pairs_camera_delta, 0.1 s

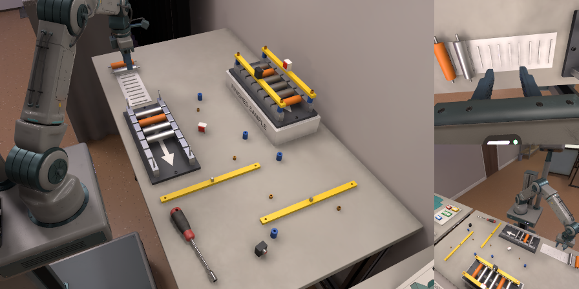R -339 -309 1312, -1 70 72, 42 65 -63, 42. Base. Camera 843, 1 -69 -72

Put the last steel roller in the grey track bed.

position x=-29 y=-37 z=+51 rotation rx=+0.4 ry=+0.0 rz=-0.1 | base forward=+0 left=+0 turn_left=+0.0
